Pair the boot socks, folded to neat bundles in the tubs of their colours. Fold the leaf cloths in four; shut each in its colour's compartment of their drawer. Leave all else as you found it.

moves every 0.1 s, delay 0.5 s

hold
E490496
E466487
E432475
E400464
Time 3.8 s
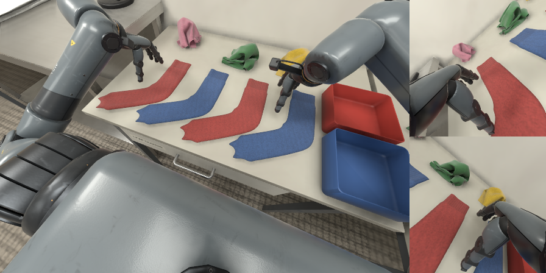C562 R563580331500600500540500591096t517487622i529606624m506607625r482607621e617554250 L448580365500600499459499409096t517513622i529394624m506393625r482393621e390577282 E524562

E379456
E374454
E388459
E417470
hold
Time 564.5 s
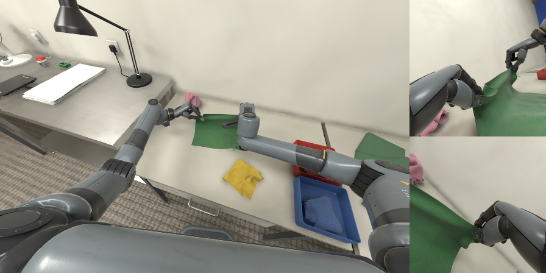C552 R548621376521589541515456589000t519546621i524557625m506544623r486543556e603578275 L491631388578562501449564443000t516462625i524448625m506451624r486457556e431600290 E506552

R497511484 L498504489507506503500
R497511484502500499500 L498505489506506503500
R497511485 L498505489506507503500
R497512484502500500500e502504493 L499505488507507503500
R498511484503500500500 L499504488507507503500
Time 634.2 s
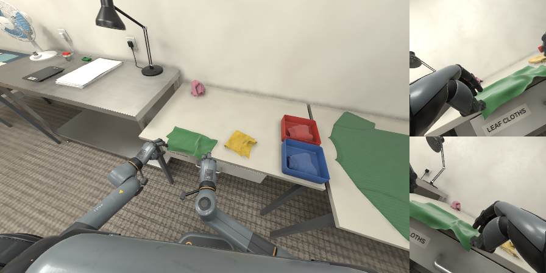C550 R499643330497566575518426565018t517530624i525564625m506564625r487540567e570620228 L447643348546567558476573436020t517471624i525435625m506435625r487460566e395601226 E506550

L500500499500500500500
hold
R501501501 L500501501
R501503503 L500504504501500500500
R501505506501500499500 L500507507502500499500
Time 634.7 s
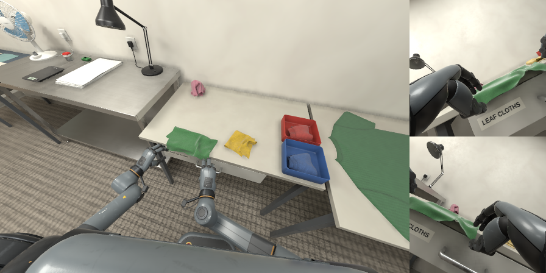C550 R499650328497559581517421559031t517524624i526571625m506571625r487540567e570620231 L446650346550561562478578441030t517476624i526430625m506429625r487460566e397602227 E506550

R501507510503500499500 L501509511503500499500
R502508514503500499500 L502510513503501499500
R502506516502500499500 L503509514502501499500
R503505515 L503508515502500499500
R504504514501500500500 L504506513
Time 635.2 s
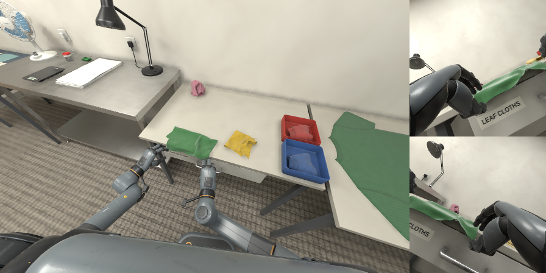C550 R499651329497559581517421559031t517523624i526571625m506571625r487540567e570620231 L446651347550560562478579442031t517476624i526430625m506429625r487460566e397603228 E506550

R504504512 L504504512
R504503511 L503502510
R504504511 L504502510
R504505510m500506503 L503503509m500494503
Rm500508504 L503504508i500498500m500492504
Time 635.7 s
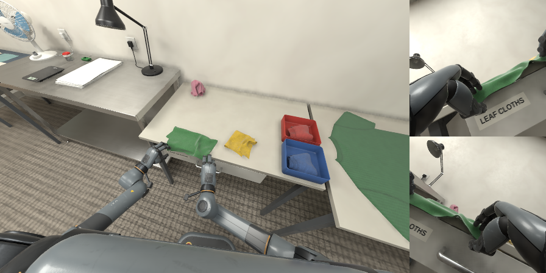C550 R501654336498556583516418556031t517523624i526571625m506571625r487540567e568619237 L447656354552556565480582446031t517476624i526430625m506429625r487460566e400606236 E506550

Rm500510505 Lm500490504
Rm500511506 Li500497500m500489504
Rm500512506 Lm500487505
R504506509m500514506 Lm500486505
R505506511m500515506 L504504510i500497500m500485505
R505507512m500516506 L504504511498501501500i500497501m500484506
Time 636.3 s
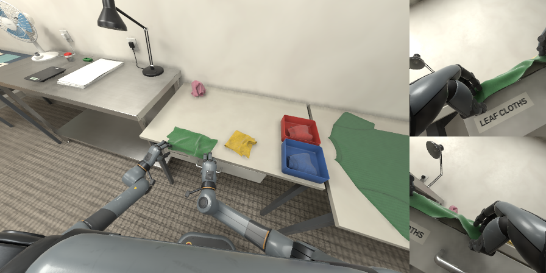C550 R501654340498554584516417554028t517523624i526571625m506565621r487540567e568619241 L449656358552555566480582447027t517476624i526431624m506435622r487460566e402608241 E506550

R501503504499500500500m500518506 L501503504499500500500m500483506 B500500500
Rm500519506 L501503504499500500500m500482506
Rm500518505 Li500500499m500483504
Rm500518505 Li500502500m500483504
Rm500519504 Lm500482504
Li500501500
Rm500519504 Lm500482504
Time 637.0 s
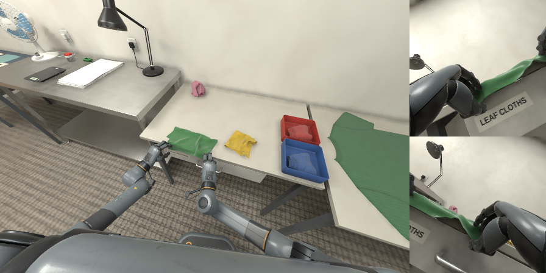C550 R501654340499554584515417554029t517523624i526571625m506567624r487540567e568619241 L448656357552555566480582447030t517476624i526428625m506433624r487460566e403608241 E506550

Rm500520504 Lm500481504
R502502506499500501500t500498500i500502500m500522503 L503500506499501500500t500502500i500498500m500479503
R501501503499501500500m500523503 L502498504m500478503
R500499502500502499500t500496500i500504500m500525502 L501495502500501500500t500504500i500497500m500476502
R501497504502502498500t500493500i501506500m500526500 L501493503502500501500t500507500i501494500m500473501
R500496503503501498500t500496500i500504500m500502499 L502493505504498501500t500503500i500497500m500478501
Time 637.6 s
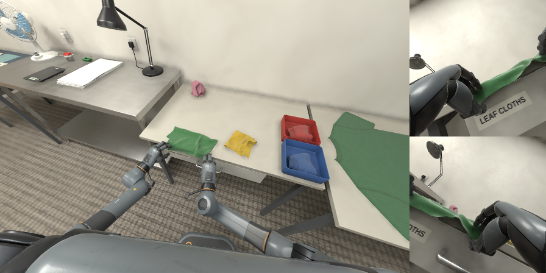C550 R501654339499554584516417554030t517523624i526571625m506568625r487540567e568619240 L448656357552555566480582447030t517477624i526429625m506432624r487460566e402608240 E506550

R500495502504501498500t500492500i501507500m500492498 L503494505504498500500t500507500i501493500m500491499
R500495501503501498500t500492500i501507500 L501494501504498500500t500508500i501492500m500507499
R499497499m500496499 Lm500510499
R499498499t500497500 Lm500508499
hold
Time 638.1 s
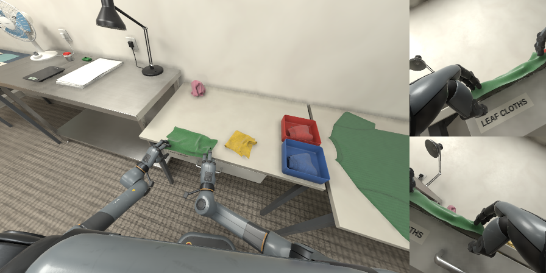C550 R501654338502553585516416552051t517518624i526576625m506595626r487540567e567620239 L448654356551554567480583448049t517482624i526424625m506409626r487460566e402607237 E506550

Lm500502500
hold
hold
R501500500
L501500500
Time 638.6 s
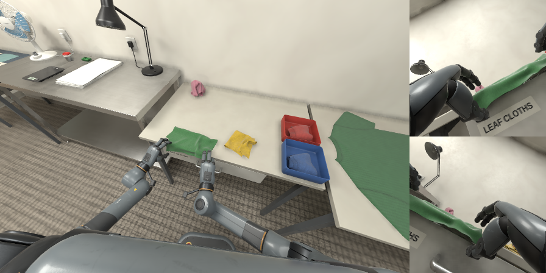C550 R500652338504550586514414549058t517510624i527584625m506585625r487540567e566619240 L448652356549551570481585452058t516490624i527416625m506415625r487460566e404609236 E506550

R501501502501500500500 L502501501
R502501503 L502501502
R503501504 L501501503501500500500
R503501505501501500500 L501501504
R502501505 L502501504501499500500
R502500505501500499500 L502500504
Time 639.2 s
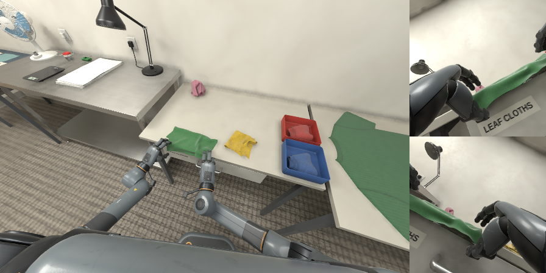C550 R501652338504550586514414549058t517509624i527584625m506585625r487540567e566619240 L448653356549551570481585451058t516490624i527416625m506416625r487460566e404609236 E506550

R502500505 L501500504
R502500505 L502500505
R502500505 L502501505
R502500505 L502500505
R502500505 L502499505
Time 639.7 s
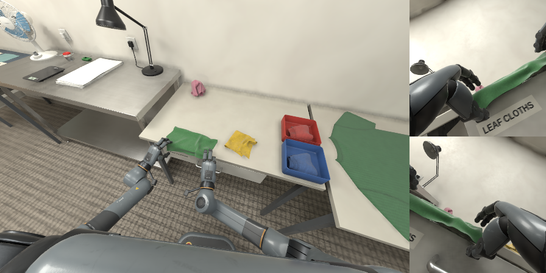C550 R502652341504549587515413548058t517509624i527584625m506585625r487540567e566619241 L449653358549550571482586452058t516490624i527416625m506416625r487460566e405610238 E506550

R501500504 L502500504
R501500503 L501500502
L501500501
hold
L500500500
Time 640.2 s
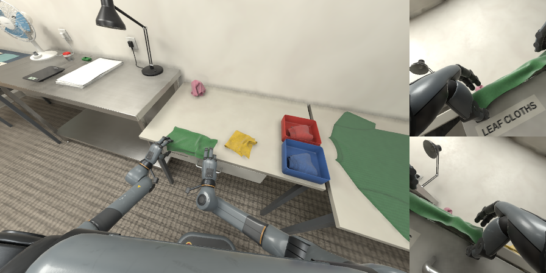C550 R503652343505548587514413547058t517509624i527584625m506585625r487540567e566619243 L450653361549550572482586453058t516490624i527416625m506416625r487460566e406610240 E506550

hold
Rt500501500m500499500 Lt500501500i500501500m500501500
R500499500 L500499500t500499500
R500497500 L500497500t501494499i500504500m500504499r500500499
R500496500t500503500i500499500m500499500 L500496500t500501500i500501500m500501500r500500501
R500495499t501509500i500496500m500496499r500500498 L500495499t500495500i500504500m500504500r500500499
R499494499t500501500i500500499m500499500r500501500 L499494499t500499500i500501500m500501500r500500501
R499494499t500505500i500497500m500496500r500500499 L499494499t500493500i500503500m500503500r500500499
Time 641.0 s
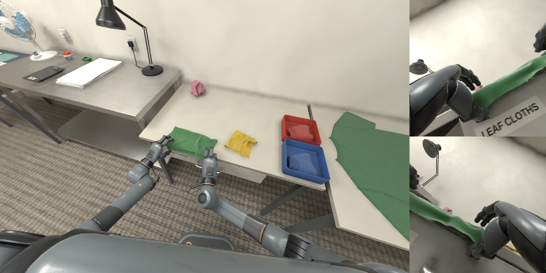C550 R503652345505548587514413547058t517510624i527584625m506585625r487540567e566619244 L451653362549550572482586452058t516490624i527416625m506416625r487460566e406611241 E506550

R499495498t500501500i500497500r500500501 L499494499t500498500i500502500m500502500r500500501
R499495498t500504499i500497500m500498499 L500495498501500499500t500497500i500503500m500502500r500501500
R500495497t500499500i500499500m500499500 L499495497t500500499i500501500r500500501
R500496497t500502500i500495500m500495500 L499496497500500500500
R499497496t500503500i500498500m500498500r500500499 L499496496t500494499i500503499m500503499r500500499
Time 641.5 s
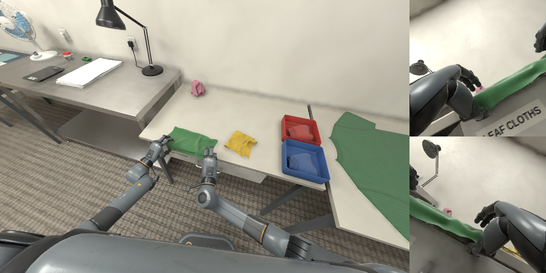C550 R503650344505548587514413547050t517515624i527581625m506582624r487540566e566619243 L450651362549550572482586452050t517486624i527420625m506420625r487460566e406610240 E506550

R498497496t500502500i500498500m500498500r500500501 L499497496t500496500i500505500m500505500r500500499
R499497496t500504500i500495500m500495500r500500501 L498497496r500500499
R499498497m500495500 L498497497t500498501i500504501m500504501r500500501
R499499498t500503500m500495500 L499498497t500499500i500501500m500501500
R499499499t500504500m500499500r500500499 Lt500492499i500504499m500503499r500500499
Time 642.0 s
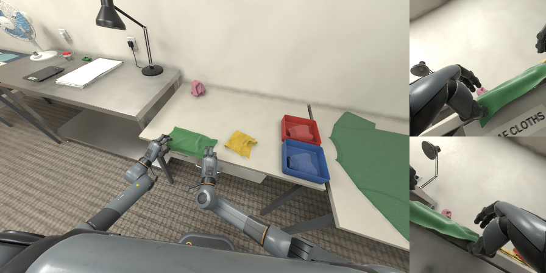C550 R503648343505548587514413547045t517517623i526578625m506578624r487540567e567619242 L450648361549549572482586453045t517483623i526422625m506422624r487460567e405610238 E506550

Rt500501500i500499500m500499500 Lt500499500i500502500m500501500r500499500
Rt500504499i500497499m500497499 Lt500494499i500504499m500504499r500500499
Rt500499500i500499500m500499500 Lt500502500i500499500m500499500r500500501
Rt500501500i500498500m500498500 Lt500505500i500496500m500497500
R500501499t500503500 L500500499497498502500t500506501
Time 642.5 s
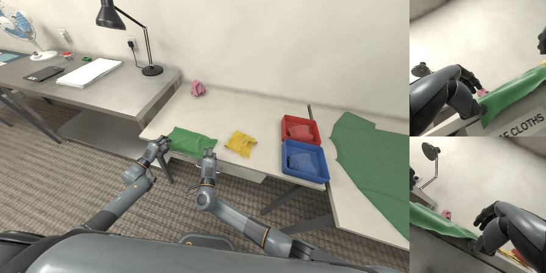C550 R502646342505548587514413547033t517522623i526572625m506571624r487540567e567619241 L449647359549549572482586453034t517478623i526428625m506428625r487460567e404609236 E506550

R500502499500499501500t500501500m500498500 L501499498493496505500t500505501i500496501m500497501
R499502499499499501500t500504500i500496500m500496500 L502499498491495507500t500506500i500495500m500495500
R500502499m500496500 L502501500490495508500t500503500i500497500m500497500
R499503498498500500500t499503500i500496500m500496500 L502506501490495509500t500507500i501493500m500493500
R500504498497500501500t499503500i500496500m500496500 L501510502491495508500t500503500i500498500m500498500
R499503499t500503500i500496500m500496500 L501510501494497505500t500505500i500496500m500495500
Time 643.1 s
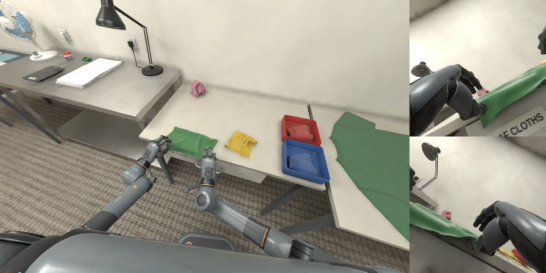C550 R502647341505548587514413547027t517525623i526569624m506569624r487540566e567619241 L449647358548551571482585451035t517478623i526427624m506427624r487460567e404609235 E506550

R500502499t500503500i500496500m500496500 L501508500
R499501499t500503500i500496500m500496500 L500507500
R500501499t500503500i500496500m500496500 L500506501i500499500
R500501499t500504500i500496500m500496500
Ri500495500m500495500
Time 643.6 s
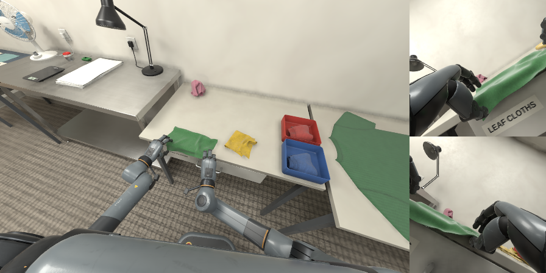C550 R502648340503551586515415550018t517529623i525564624m506563624r487540566e567619240 L449650358533569565476572435049t517486624i527420625m506420624r487460567e409611229 E506550

Rt500504500i500495500m500495500
Rt500504500i500495500m500495500
Rt500504500i500495500m500495500
Rt500504500i499494499m500495500
Rt500506500
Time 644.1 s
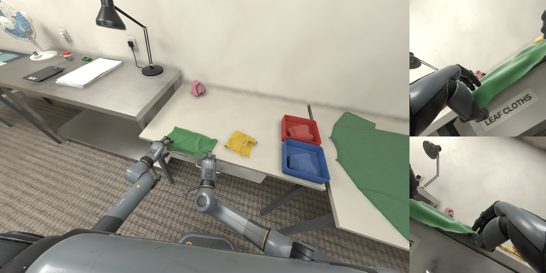C550 R502649340503551586515415550007t517534623i524558625m506557624r487540566e567619240 L450653359531571563475570434054t517488623i527418625m506418624r487460567e410612230 E506550

Rt501507498m500497498
Rt501515495i499491497m500492496r500500498
Rt502522492i499487495m500489494r500500497 L500501500
Rt503523492i499486495m500488494r500500497 L500503500
Rm500489494r500500497 L500504500
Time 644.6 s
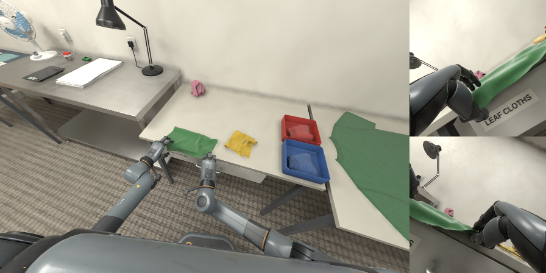C550 R502649340503551586515415550000t517536624i524553626m506551625r487540566e567619240 L450653359531571563475570434054t517489623i527418625m506418624r487460567e410612230 E506550

Rr500500497
Rr500500497 L500501500
Rr500500497 L500501499
L500502499
Rr500501497 L500502500m500501500
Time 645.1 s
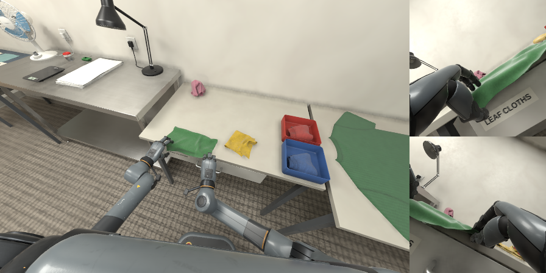C550 R502649340503551586515415550000t516536625i524552625m506550625r487540564e567619240 L449654359531571563475570434054t517489623i527418625m506418624r487460567e410612230 E506550

hold
hold
Rr500501499 Lm500502500
hold
Rr500501499 L501502502
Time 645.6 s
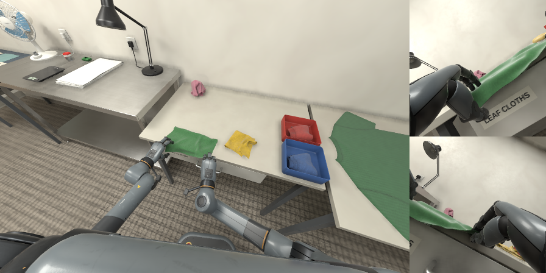C550 R502649340503551586515415550000t517536625i524551625m506550625r487540559e567619240 L449655358531571564475571434055t517489623i527418625m506417624r487460567e410612230 E506550

L501502504m500503500
L502501505
L502501506499499500500
L503502507m500503501
L502502507
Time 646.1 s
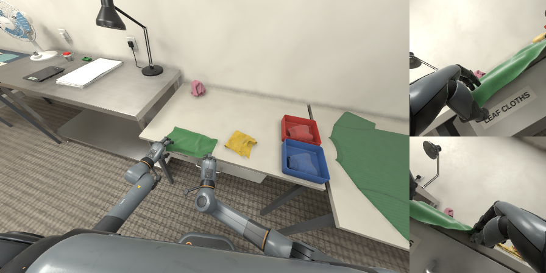C550 R502649340503551586515415550000t517536625i524551625m506550625r487542557e567619240 L449655359531571564475571434055t517489623i527418625m506417624r487460567e410612230 E506550

L502501506
L502501505m500503500
L501502504
L501502503
hold
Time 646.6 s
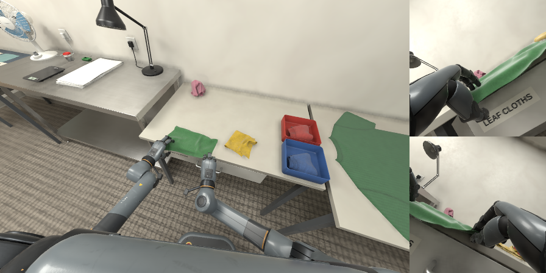C550 R502649340503551586515415550000t517536625i524551625m506550625r486543556e567619240 L450655361531571564476571434055t517489623i527418625m506417625r487460567e412613233 E506550

hold
Lm500503499
hold
L500500500500500500500
L499499500501501499500m500504500
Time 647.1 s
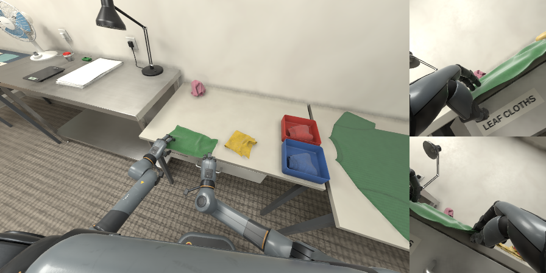C550 R502649340503551586515415550000t517536625i524551625m506550625r486543556e567619240 L451655363531571564475571434054t517489623i527418625m506418625r487460567e412614235 E506550

L498498500501502498500t500498500i500501500m500502500
L498496500502503497500t500493500i500503500m500502500r500500498
L498494499503503496500t500499500i500501500m500501500r500501500
L498493498503503496500t500494500i500504500m500504500r500500499
L497493498503504496500t500499500m500503500r500500501
L497493498504504496500t500495500r500499500
L497494498504503496500t500501500r500500501
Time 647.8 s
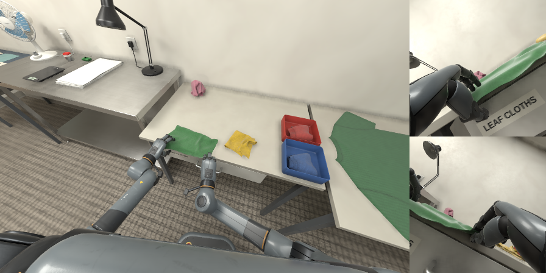C550 R502649340503551586515415550000t517536625i524551625m506550625r486543556e567619240 L451654363533569564476572435052t517488623i527419625m506420624r487460567e411613235 E506550

L498494498504503496500t500499500i500501500m500501500
L498495498504503496500t500494499i500504499m500504499r500500499
L498497498503502497500t500497500i500504500m500503500r500500499
L498499497502501498500t500493500i499508500m500508500r500500501
L499501497t500491501i499511501m500511501r500500501
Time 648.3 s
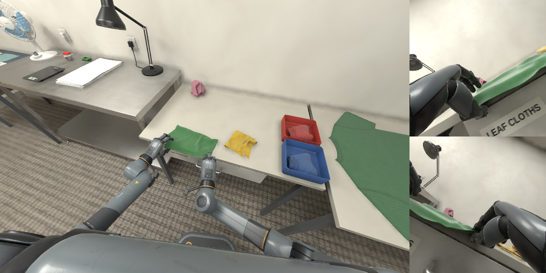C550 R502649340503551586515415550000t517536625i524551625m506550625r486543556e567619240 L450650362542562566477578442043t517482624i526423625m506423624r487460566e405609237 E506550

L500502497t500490500i499511500m500511500
L500502497t500489500i499511500m500510500
L500502497t500496499i500503499m500502499r500500499
L499503498t500501500i500502500m500501500r500500499
Lt500497500i500505500m500505500r500501500
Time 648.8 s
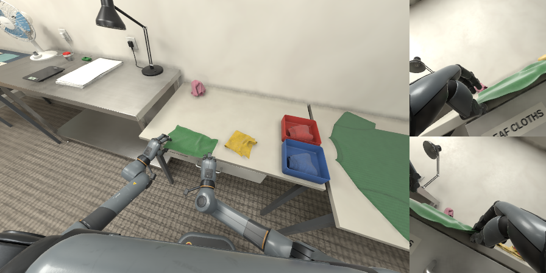C550 R502649340503551586515415550000t517536625i524551625m506550625r486543556e567619240 L449648361548556568480582447031t517477623i526429625m506430624r487460567e402608238 E506550

Lt500497500i500504500m500504500r500500501
Lt500495500i499506500m500505500
Lt500495500i499506500m500505500
hold
Lt500496500i499507499m500505500
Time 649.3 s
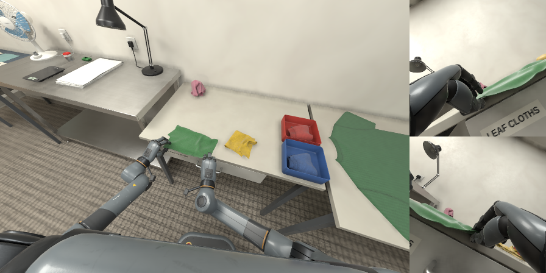C550 R502649340503551586515415550000t517536625i524551625m506550625r486543556e567619240 L449650360548556568480582447012t517468623i525440625m506439624r487460566e402608237 E506550

Lt500494500m500505500
Lt500493499m500506499
Lt501491497i500506498m500504498r500500499
Lt502483494i499509496m500508496r500500497
Lt503477491i499513495m500510494
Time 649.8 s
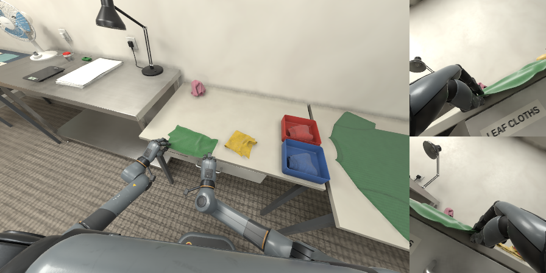C550 R502649340503551586515415550000t517536625i524551625m506550625r486543556e567619240 L449650360548556568480582447000t517463624i524447626m506447625r487460567e402608237 E506550

Lt503476491m500511494r500500497
Lm500510495r500500497
Lr500500497
R500499500 Lr500500497
R500494500498501500500 L499496499498500501500r500500497
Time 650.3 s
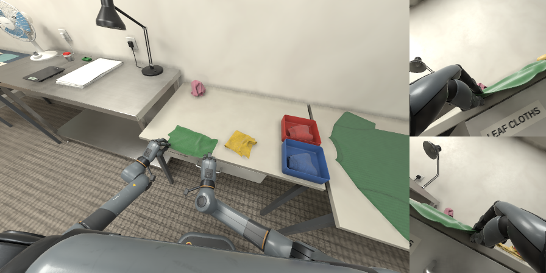C550 R502649340503551586515415550000t516536625i524551625m506550625r486543556e567619240 L449649360548556568480582447000t516463624i524448625m506449625r487460565e402608237 E506550

R501487501495502500500 L499489499497499502500
R502479504492503501500 L500480503494499502500r500499497
R504474508489503502500 L502474508491499503500
R505473513487502502500 L504472513490499504500
R507474517487501502500e495500502 L506473516489500504500r500499499
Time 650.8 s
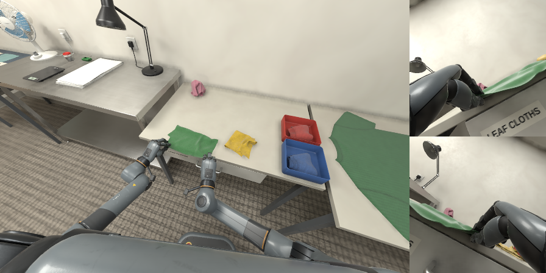C550 R502649340503552586515415551000t516536625i524551625m506550625r486543556e567619240 L449649360548556568479582447000t515462624i524449625m506450625r487460561e402608237 E506550

R508475518488502502500e500498515 L506473517489500504500
R507474517488502502500e503496523 L506473517490499504500r500499499
R506473515490502502500e502496523 L505472515491499503500
R506473513492502501500t503524491e502494525 L504471513492499503500
R505472512492502500500e501493526 L504471512493499503500
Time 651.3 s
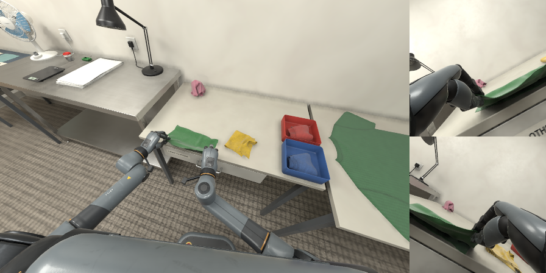C550 R504637344505567574519426565000t516535625i524551625m506550625r486543556e565620235 L449638363543568559476572435000t515462624i524449625m506450625r487459557e398605237 E506550

R505471512492502500500e502491529 L504471512493500502500
R504471512492502501500e498491527 L504472511493500502500
R504470511492502501500e497490527 L503472510493499503500
R503470508492502500500e498488528 L502471507493499503500
R503470506493502500500e500486529 L502470505494500502500
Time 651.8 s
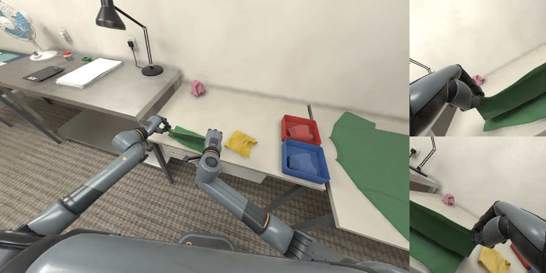C550 R507623352505580560524441577000t516535625i524550625m506549625r486543556e566618246 L452623371538580547473558423000t515462624i524450625m506450625r486457556e392598247 E506550

R502470503493501500500e501484528 L501469503494500502500
R501469501494501500500e497486524 L500469501495500502500
R500468499495501500500e498484525 L499468499495500502500
R499467497495501500500e498483525 L498468498496499503500
R500469496495501500500e494485521 L498470497496499503500
